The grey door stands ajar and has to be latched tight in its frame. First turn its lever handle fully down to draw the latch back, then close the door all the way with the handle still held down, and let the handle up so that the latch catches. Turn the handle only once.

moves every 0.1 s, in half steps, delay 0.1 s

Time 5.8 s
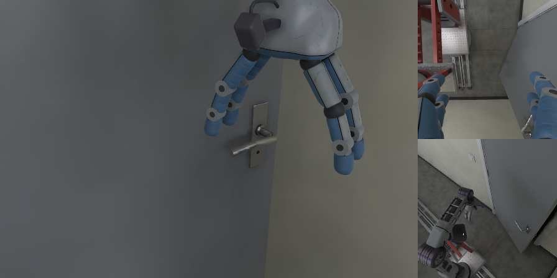C526 R523547353499600500417499555126t518426647i518574647m482574647r482426647e615486329

hold
B496500500
B485500500
B469500500
B456501500
B447501500
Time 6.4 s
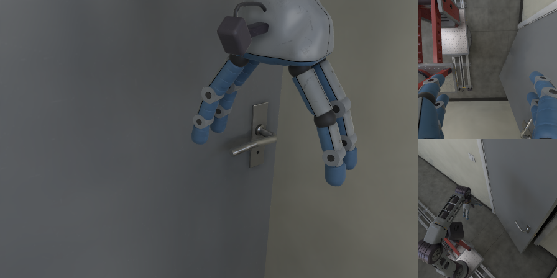C526 R515547342499600500417499555126t518426647i518574647m482574647r482426647e609486319

B443500500
B442500499
B447501499
B456501500
B469500500
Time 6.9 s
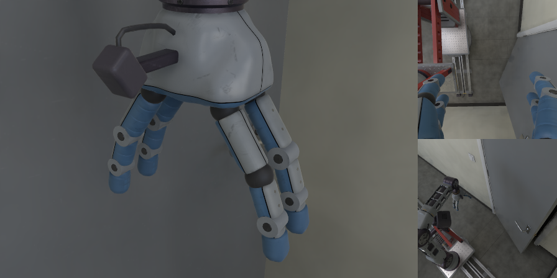C526 R499547318499600500417499556126t518426647i518574647m482574647r482426647e592486295

B484500500
hold
hold
hold
hold
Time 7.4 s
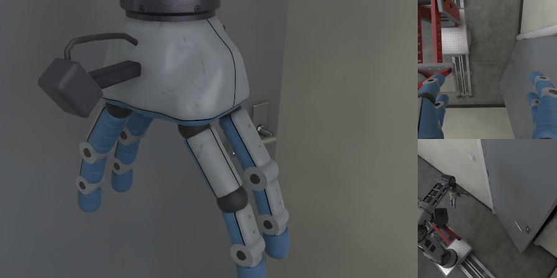C526 R498547316499600500417499556126t518426647i518574647m482574647r482426647e590486292

hold
R502498510501502503500t500502500i500499500m500499500r500501500
R506496525502502505500t500505500i500495500m500495500r500505500
R513494545504504511500t500508500i500492500m500492500r500508500
R517492565506506516500t500510500i500490500m500490500r500510500
R525492581509508519500t500510500i500489500m500489500r500511500
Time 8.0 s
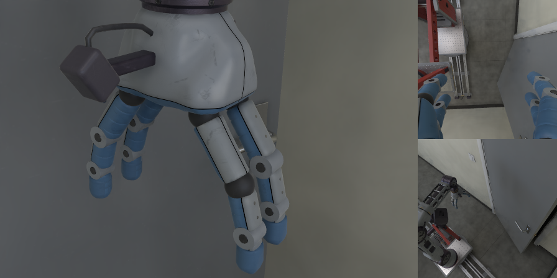C526 R500546324493600502419493558118t518433647i518567647m482567647r482433647e595485292

R529494592512510523500t500508500i500489500m500489500r500511500
R533494593515510524500t500506500i500489500m500489500r500511500
R535498594518510523500t500505500i500489500m500489500r500511500
R537502593519510522500t500506500i500489500m500489500r500511500
R538508591521512522500t500507500i500489500m500489500r500511500
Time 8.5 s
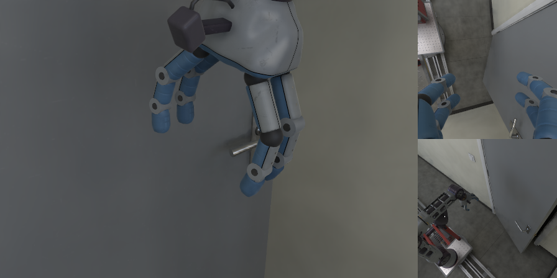C526 R508544349473595516428469562090t518445647i518551647m482551647r482449647e606484289

R539514590524512524500t500508500i500489500m500489500r500511500
R539520590527512523500t500508500i500496500m500496500r500504500
R539526585527512523500t500508500i500495500m500495500r500505500
R536534582528512521500t500509500i500496500m500496500r500504500
R534540576529514519500t500497500i500498500m500498500r500502500
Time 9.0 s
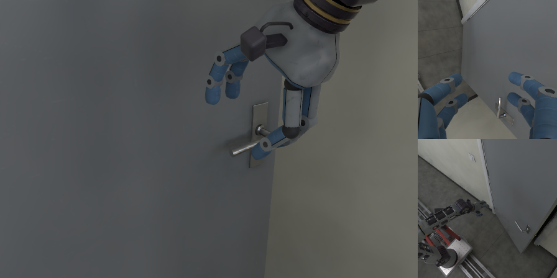C526 R518549374457581539444442559068t518456647i518540647m482540647r482460647e612484284

R531546573529514519500t500505499i500486498m500486498r500514498
R531552568529512519500t500502500i500499500m500499500r500501500
R528556565529512517500
R526558560528512517500t500503500
R527560553528510517500r500497500
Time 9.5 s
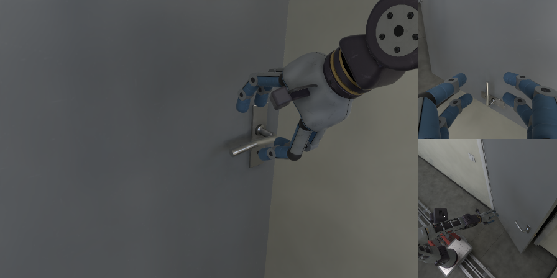C526 R526563396450558565465418545059t518461647i518536647m482536647r482464647e608484288

R526558549528510515500
R524556546527508514500
R521556542527506514500
R517554536527504514500
R515552535524502515500
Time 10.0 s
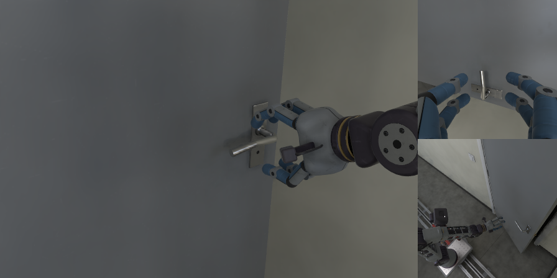C526 R532577407449535579478406527058t518463647i518537647m482537647r482463647e597486305

R513550534523498517500
R513552534523496517500
R512552532522496519500
R511546529519494517500
R512538523515494515500
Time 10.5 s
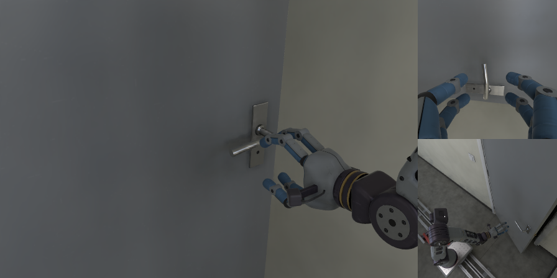C526 R536591417443508582494400505058t518463647i518537647m482537647r482463647e586498334

R511526516510496511500
R507518510506498507500
hold
hold
R500500500502500501500
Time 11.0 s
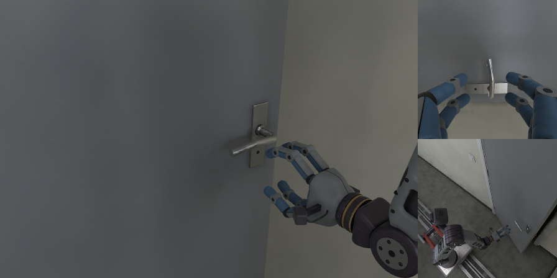C526 R537595419441501581500400500058t518463647i518537647m482537647r482463647e585504344

hold
hold
R500498500
hold
R499498502
hold
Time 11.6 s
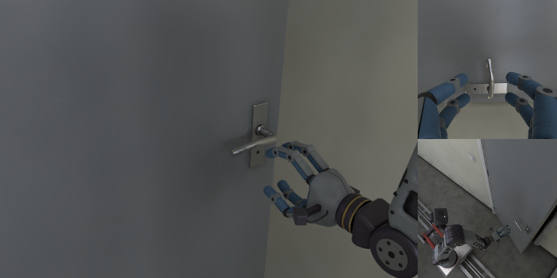C526 R537595420441500581500400500058t518463647i518537647m482537647r482463647e585504344

hold
R502500501
hold
hold
R494500508t500504500i500496500m500496500r500504500
R487498518t500507500i500493500m500493500r500507500
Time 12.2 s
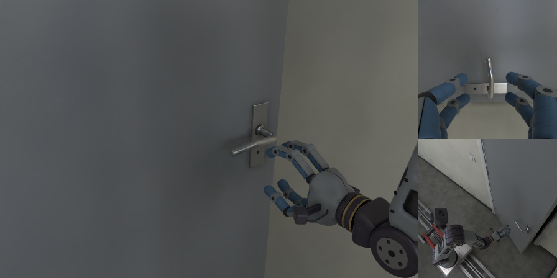C526 R538595420441500581500400500058t518463647i518537647m482537647r482463647e585504344

R479496532t500510500i500490500m500490500r500510500
R472492544t500505500i500494500m500494500r500505500
R466492553t500505500i500495500m500495500r500505500
R465492554t500505499i500492498m500492498r500507498
R465494554t500501500i500498500m500498500r500502500
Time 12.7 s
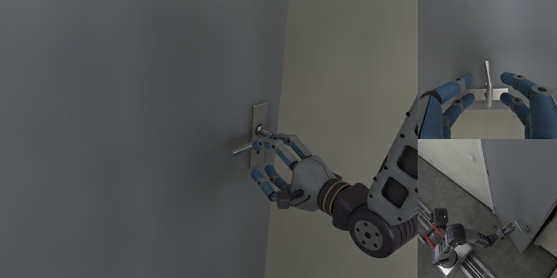C526 R530593431441500581500400500039t518473647i518528647m482528647r482472647e582507347

R466496553t500503499i500495499m500495499r500505499
R468500547t500511497i500485495m500485495r500515496
R471500540t500503500i500497500m500497500r500502500
R475500531t500502501i500497501m500497501r500502501
R480500524t500500502i500501503m500501503r500500503
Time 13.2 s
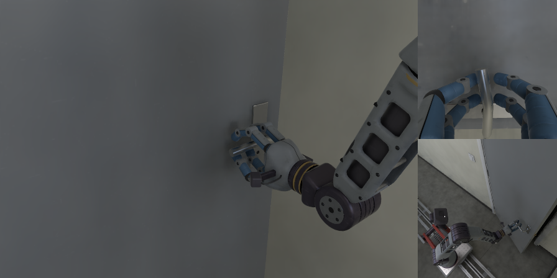C526 R521592444441500581500400500020t518481645i518517645m482517645r482482645e578511351

R488500517t500503501i500498501m500498501
R493502510t500504500i500496500m500496500r500504500
R496504505t500505500i500495500m500495500r500506500
R499506502t500505500i500495500m500495500r500506500
R500510500t500505500i500495500m500495500r500505500
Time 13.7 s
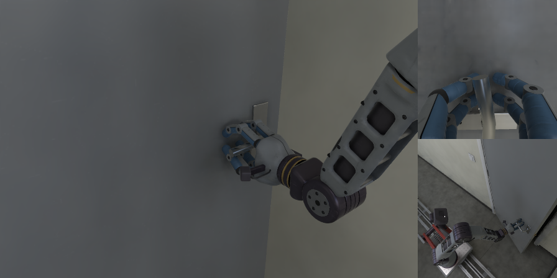C526 R519593447441500581500400500012t518485647i518514647m482514647r482486647e577513352

R501512498t500505500i500495500m500495500r500506500
R500514500t500505500i500495500m500495500r500506500
R502514501t500505500i500495500m500495500r500506500
Rt500505500i500495500m500495500r500506499
Rr500503499
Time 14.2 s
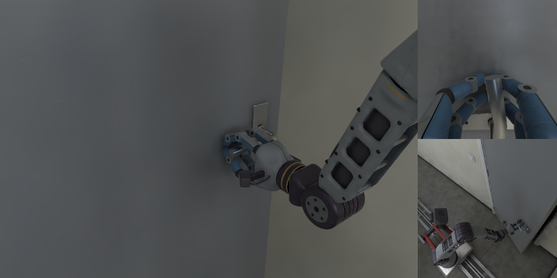C526 R519596447441500581500400500000t518492647i518508647m482508647r482493647e576515354

Rt500510495i500484492m500484492r500517492
Rt500520489i500471482m500471482r500530482
R500502500t500525484i500464475m500464475r500537474
R500504500502500496500t500524485r500536475
R500508500506500492500i500466476
R504514502511500485500
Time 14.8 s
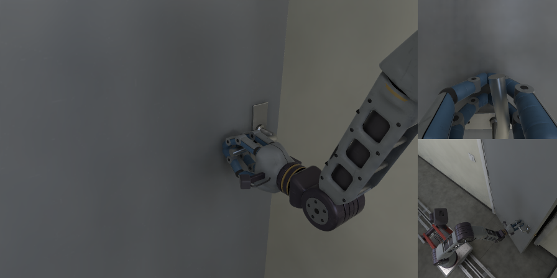C526 R519597447441500581498400499000t518495646i518505646m482505646r482496646e576515354

R505518504516500479500
R506520505518500475500m500465476
R508522506518500473500
R508522506518500473500
R510520507520500474500
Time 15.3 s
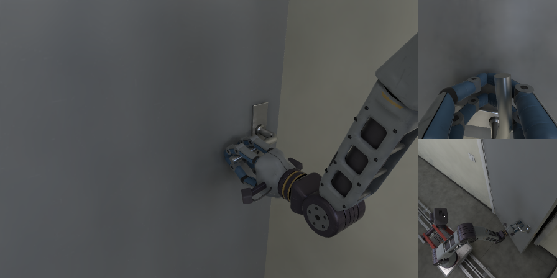C526 R521602449441500581474405482000t518495646i518505646m482505646r482496646e576518358

R512520508520498474500
R514520508518498473500
R513518510518500473500
R513516510520500474500
R515516511520500476500
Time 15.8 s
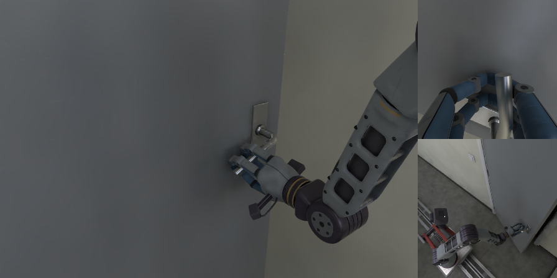C526 R523606451441500581454417467000t518495646i518505646m482505646r482496646e577522361

R515514511516500479500
R514512508513500482500
R510508507510500487500
R508506506507498490500
R507506503505498494500
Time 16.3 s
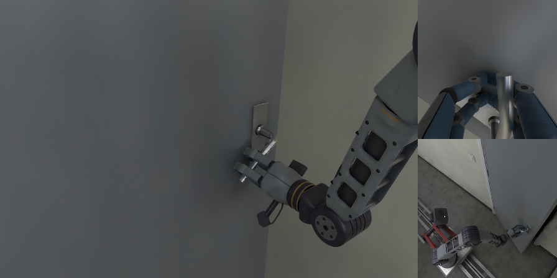C526 R526608452441500581441432457000t518496645i518505646m482505646r482496646e578523363

R507506503
hold
hold
R498508514
R490508528501494498500
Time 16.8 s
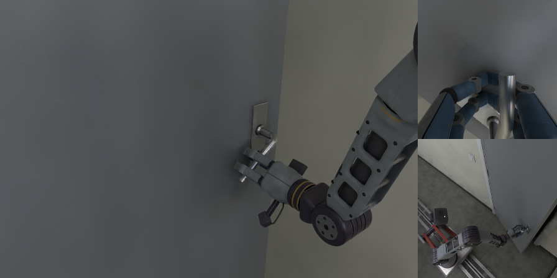C526 R526608453442500581440433457000t518496645i518506646m482505646r482496646e578524363

R475508546503490499500
R463508563503486497500
R451510577503482497500
R443510584503482499500
R437510583501482498500
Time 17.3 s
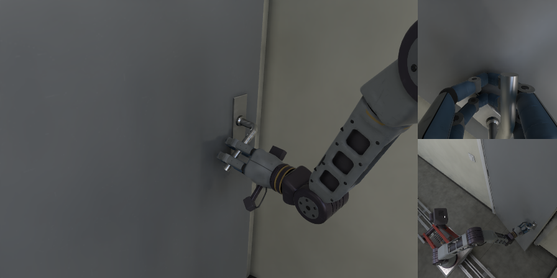C526 R513608469432500574444435449000t518496645i518506646m482505646r482496646e576533370

R436512581501480498500
R437512573502480501500
R441512564502484501500
R450512554500486500500
R458512545500488500500
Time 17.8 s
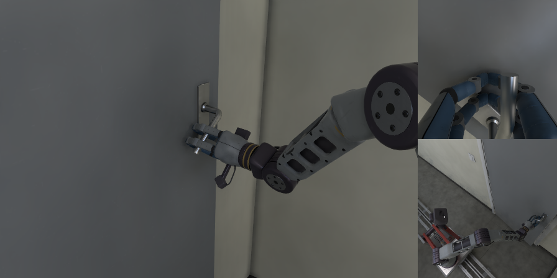C526 R495608487422500563452435441000t518496645i518506646m482505646r482496646e571550378

R469512535502490501500
R477512527502492501500
R484512521502494501500
R487512518502494501500
R491512516
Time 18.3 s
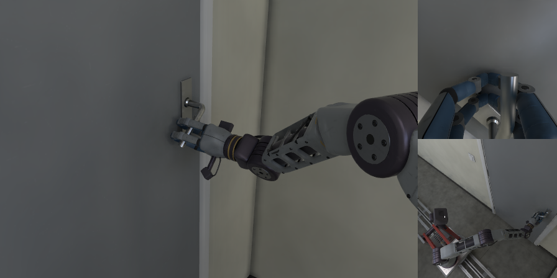C526 R487608493419500558456435438000t518496645i518506646m482505646r482496646e569561381

R493512515502496501500
R494512513502496501500
R495512511500496500500
R500512509
hold
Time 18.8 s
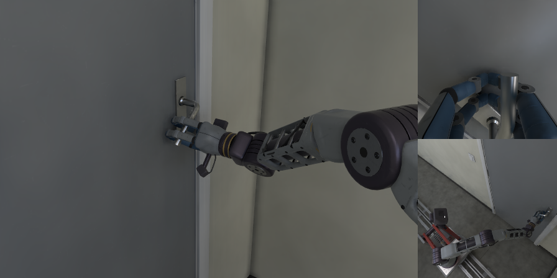C526 R484608495417500556457435437000t518496645i518506646m482505646r482496646e568565382

hold
R500510504497498503500
R499508502492498508500
R495502496484498512500
R492496488475498517500
R489490484471498522500
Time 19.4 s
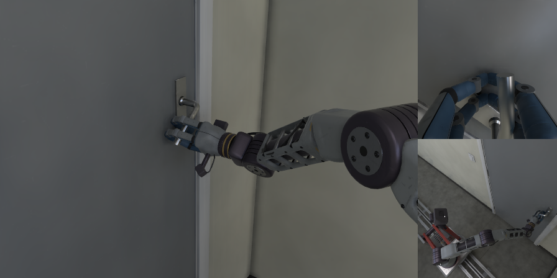C526 R483607493417500556463425446000t518496645i518506646m482505646r482496646e568563381

R489488484468500523500
R489486484468500523500
R489482484468498523500
R490484487469500521500
R492482488469500521500
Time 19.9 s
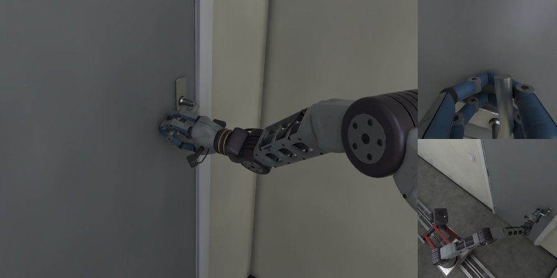C526 R481603489417500556480406471000t518496645i518505646m482505646r482496646e567557379

R493478490469500521500
R494480493471500522500
R494482493474500519500
R495484496478500514500
R497488497487500510500
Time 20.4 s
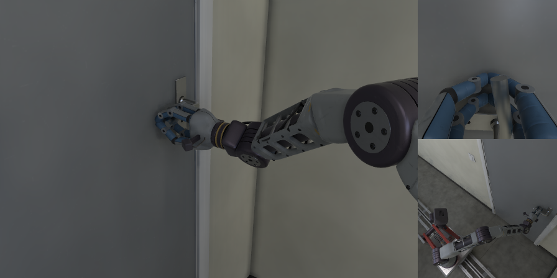C526 R479597487417500556498400497000t518496645i518505646m482505646r482496646e566552377

R499494497493500506500
R501492498
R506488496
R513484490
R518484488
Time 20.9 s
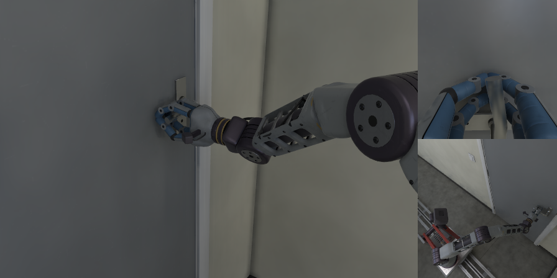C526 R481594485417500556500400500000t518496645i518505646m482505646r482496646e567549376

R521490487
R522492486
R518496488
R514498493
R509498495
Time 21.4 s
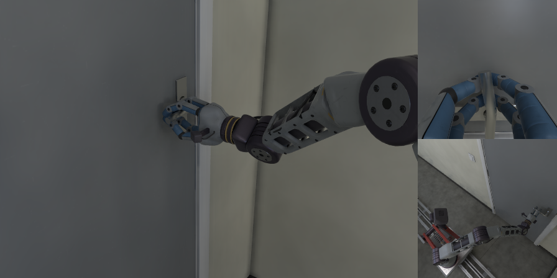C526 R485593483417500556500400500000t518495646i518504645m482505646r482496646e570544374

Ri500467477
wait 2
R501496498t500512494i500483491m500481490r500517490
R499496502t500499501i500502501m500501501r500498501
R499496502t500495500i500506501m500504500r500495500
Rt500493500i500508500m500507500r500492500
Rt500490500i500510500m500510500r500490500
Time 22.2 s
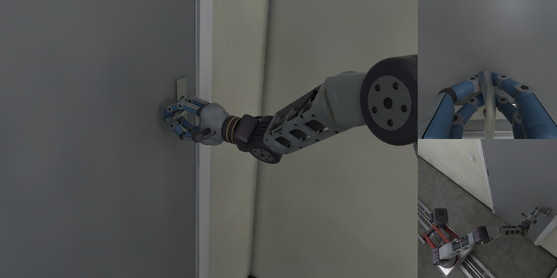C526 R485593483417500556500400500000t518491647i518507646m482508647r482492647e570544374

Rt500488500i500512500m500512500r500488500
R504500495t500488500i500513500m500512500r500488500
R510500491t500489500i500513500m500512500r500488500
R522500486t500489500i500512500m500512500r500488500
R531502479t500489500i500512500m500512500r500488500
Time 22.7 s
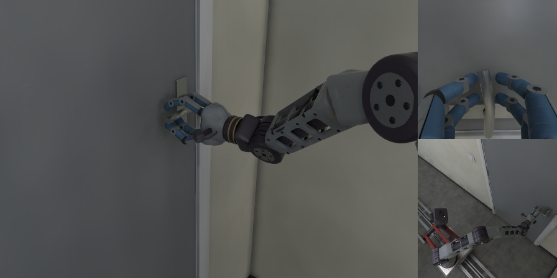C526 R487593482417500556500400500034t518474647i518524646m482524647r482476647e571542373

R547498468t500489500i500512500m500512500r500488500
R560500459t500489500i500512500m500512500r500488500
R571498453t500491500i500511500m500511500r500489500
R572500451i500507500r500493500
R566498455t500498500
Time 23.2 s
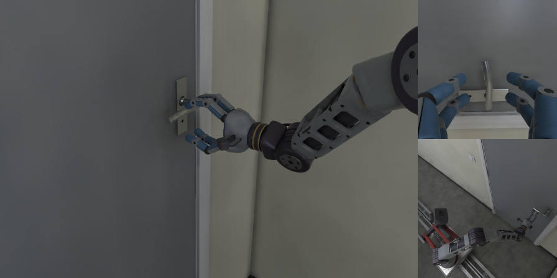C526 R502593472417500556500400500066t518458647i518541646m482540647r482459647e579530369

R556500462
R543500471
R529502480
R513500490
R505500498
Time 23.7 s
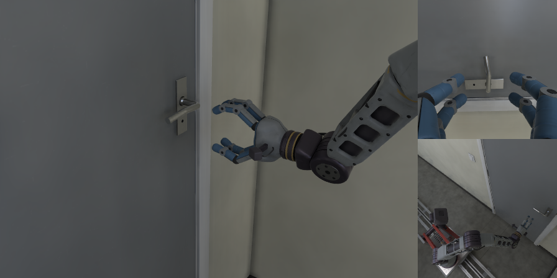C526 R514593463417500556500400500069t518457647i518543646m482543647r482458647e585524366

hold
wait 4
R498502499
hold
hold
hold
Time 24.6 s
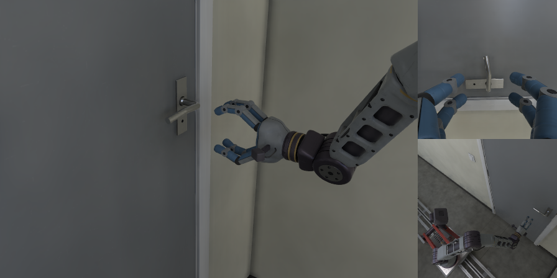C526 R514593463417500556500400500069t518457647i518543646m482543647r482458647e585524366

hold
hold
hold
hold
hold
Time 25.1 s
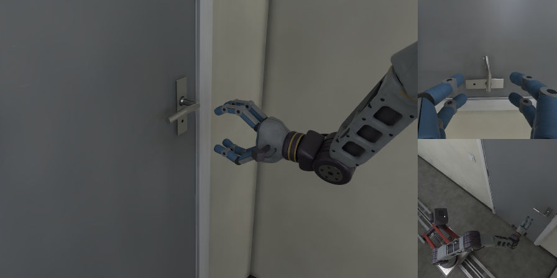C526 R514593463417500556500400500069t518457647i518543646m482543647r482458647e585524366

hold
hold
hold
hold
hold
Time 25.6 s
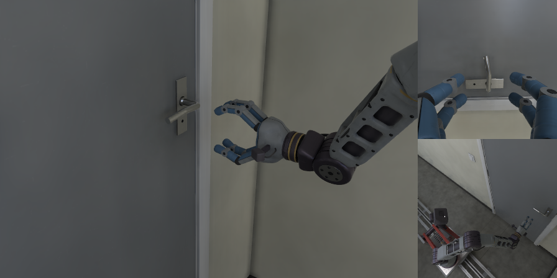C526 R514593463417500556500400500069t518457647i518543646m482543647r482458647e585524366

done
